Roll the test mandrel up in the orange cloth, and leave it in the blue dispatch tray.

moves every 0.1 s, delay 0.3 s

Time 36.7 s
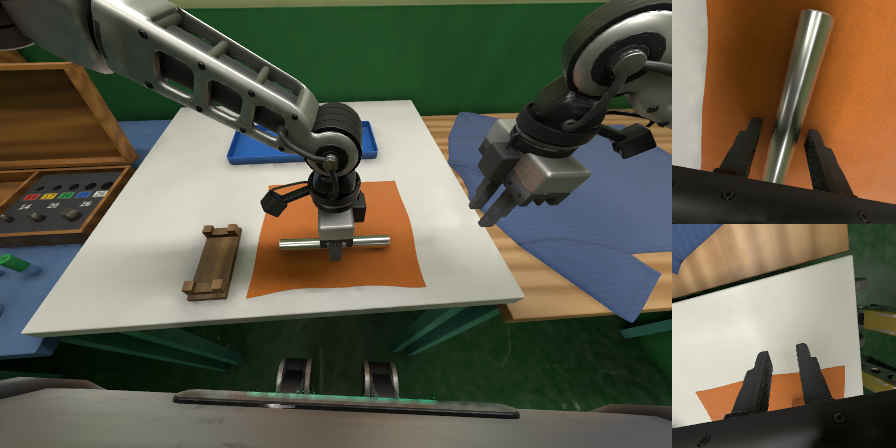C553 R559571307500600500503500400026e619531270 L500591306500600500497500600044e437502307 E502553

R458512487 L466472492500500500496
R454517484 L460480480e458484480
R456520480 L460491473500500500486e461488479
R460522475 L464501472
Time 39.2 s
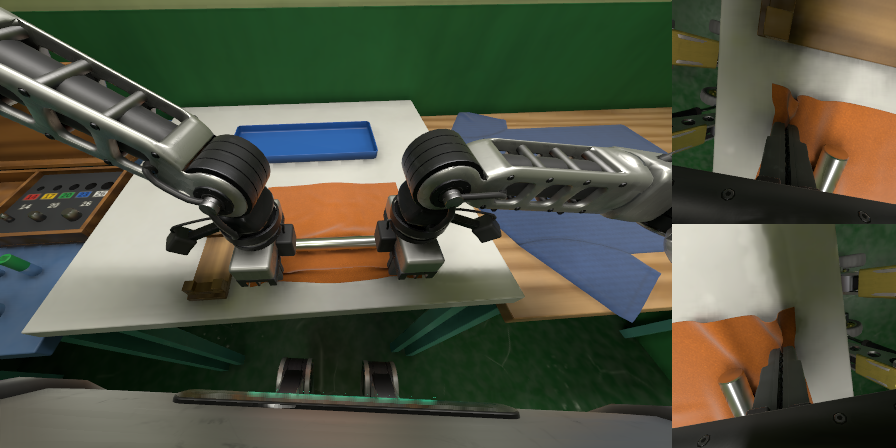C553 R526592294500600500503500400002e598544291 L475592293500600500497500600001e413500300 E502553

R500480512 L499480512e493489491
R500481515 L499481514e493492492
R501489511 L499489510500500500500
R501496504
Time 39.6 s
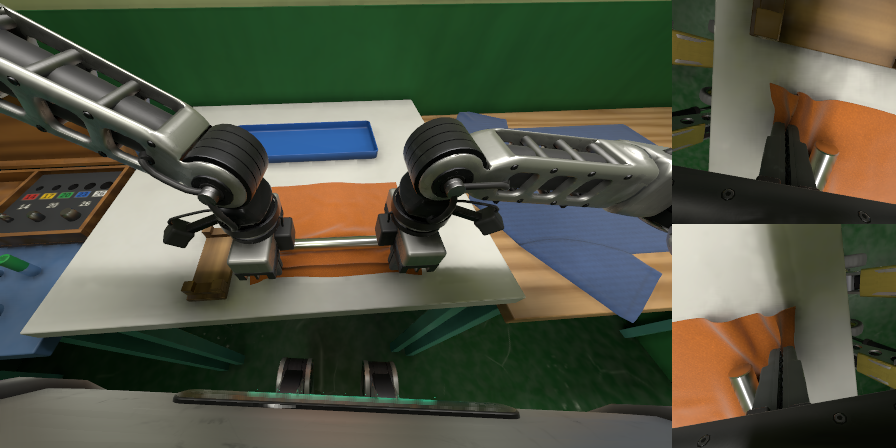C553 R526589296500600500503500400002e598542291 L475589294500600500497500600001e412498298 E502553

hold
hold
hold
R500499508 L499499508
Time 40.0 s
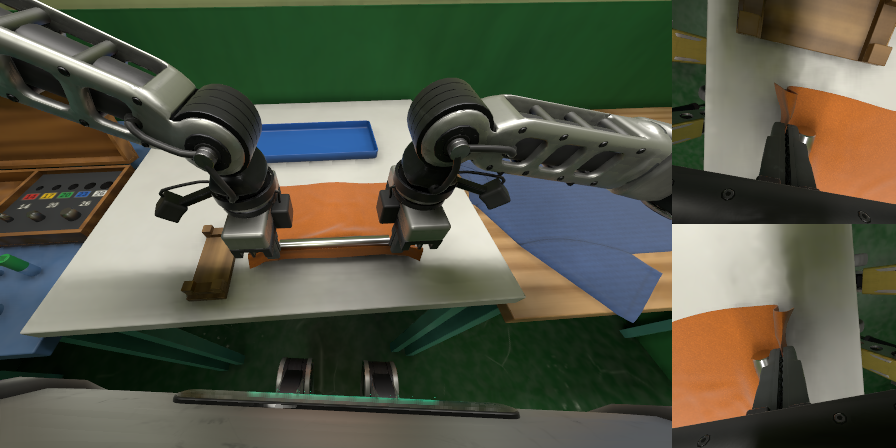C553 R526583300500600500503500400002e597539292 L475583298500600500497500600001e410496296 E502553

R500497517e498494502 L499497516
R499500519 L499500519
R499504516 L500503518
R499505514 L500505515
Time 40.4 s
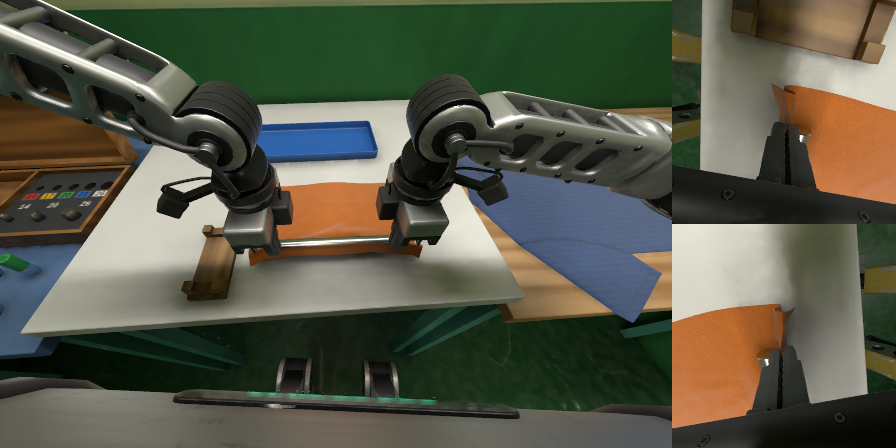C553 R526583302500600500503500400002e597539292 L475583301500600500497500600001e410496296 E502553

R499504512 L499504512
R499503509 L499503509
R499502506500500500514 L500503506500500500514
R500501505500500500510 L500502505500500500510
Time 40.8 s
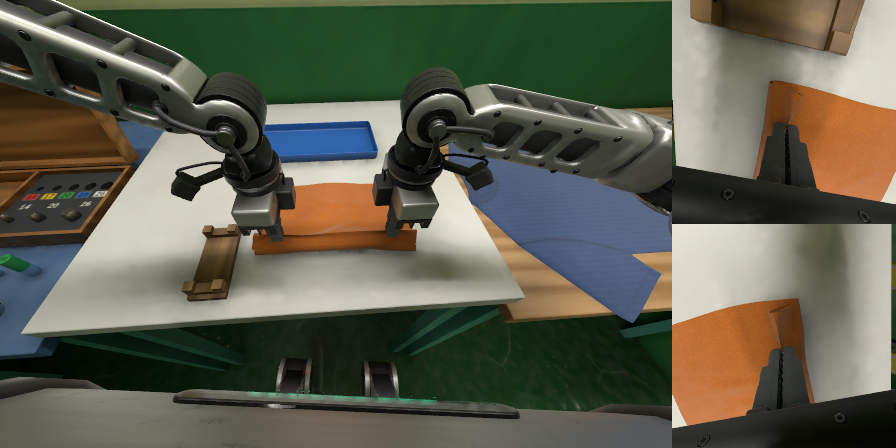C553 R526584309500600500503500400002e596538293 L475584308500600500497500600001e410498297 E502553

R500500505 L500500505
R500496507 L500497506
R501492508 L501493507
R507487507 L505489505
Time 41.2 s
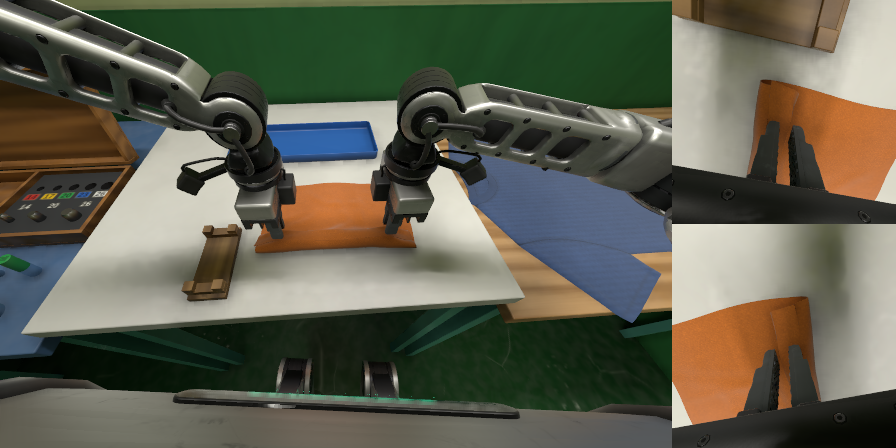C553 R526585312500600500503500400012e595539294 L474585311500600500497500600011e411499298 E502553

R517484505 L512488501
R532482504 L525491495
R544480503500500500524 L537496489e534491511
R549481501 L545500483
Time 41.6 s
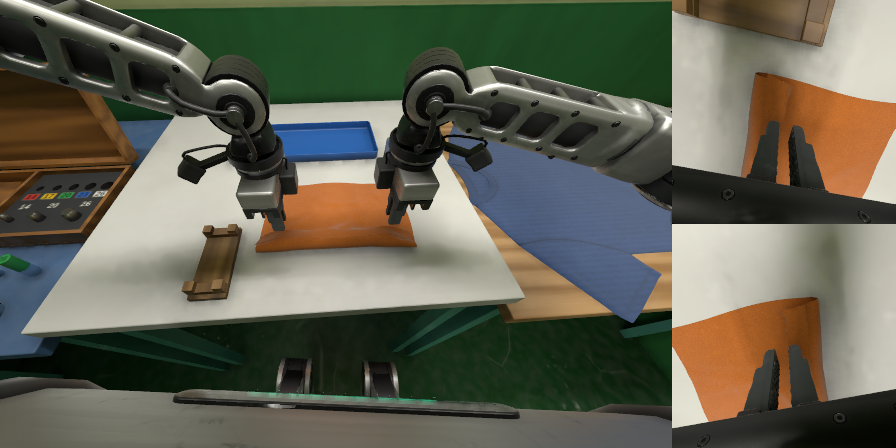C553 R528581315500600500503500400012e595537294 L476582313500600500497500600011e411499298 E502553

R548481500500500500530 L545503481
R548482500 L534507483
R545484499 L521508488
R527490499 L510505494
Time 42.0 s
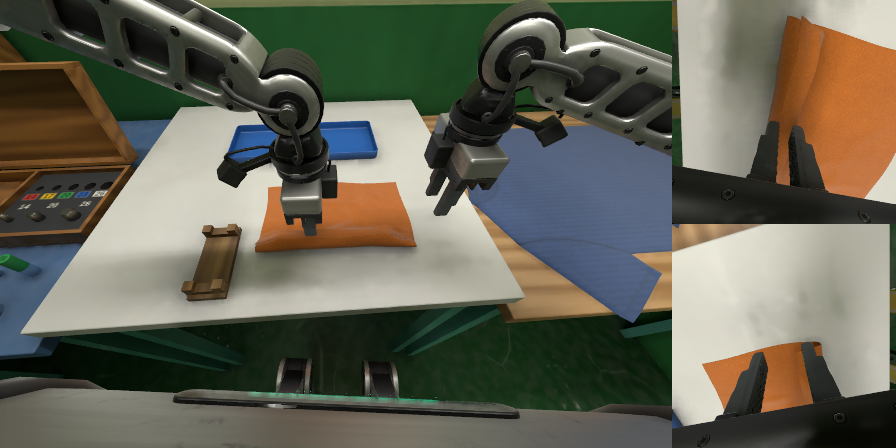C553 R547572316500600500503500400051e607533284 L492580307500600500497500600011e424495302 E502553

R509497500
hold
hold
hold
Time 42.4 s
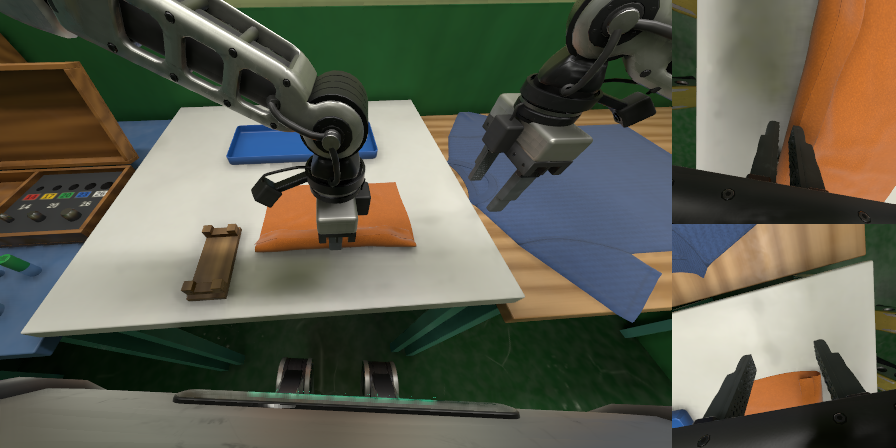C553 R562567315500600500503500400060e617530273 L500583303500600500497500600011e436496305 E502553

hold
L500507501
L500512504
R500500500 L499509515
L499503527
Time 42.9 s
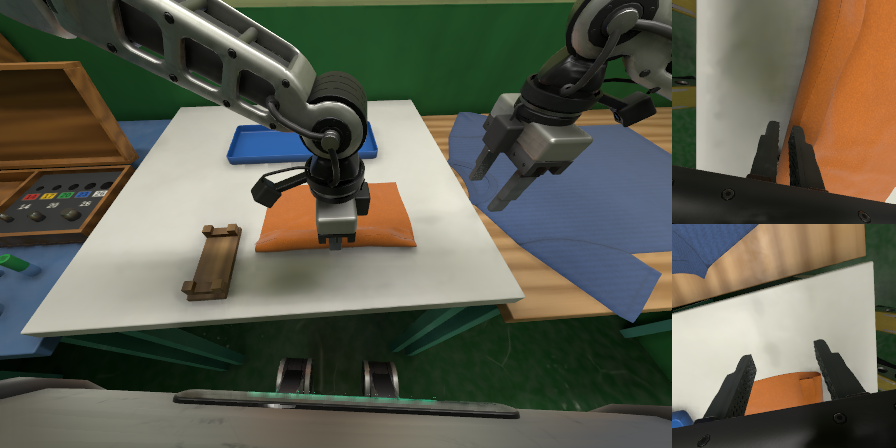C553 R562567315500600500503500400060e617530273 L500583303500600500497500600011e436496304 E502553

L498504533
L497504533e499507503
L498502533
L498502531
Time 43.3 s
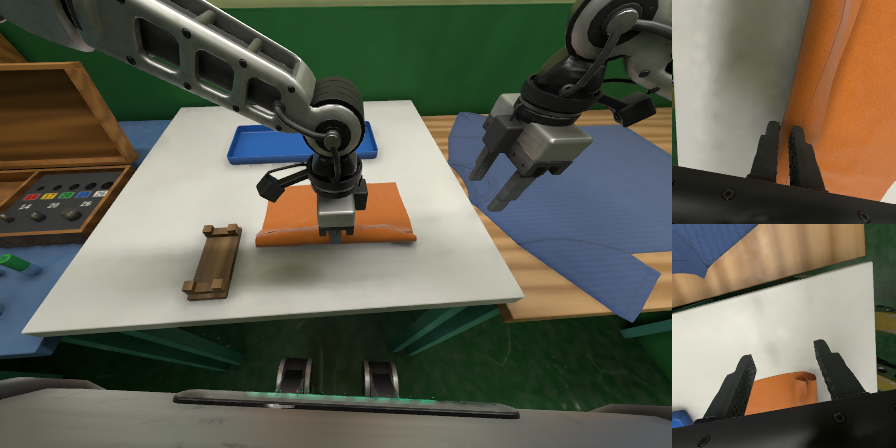C553 R562567315500600500503500400060e617530273 L500585309500600500497500600011e435499306 E502553

L498497521
L500492507
L501492484
L502497466
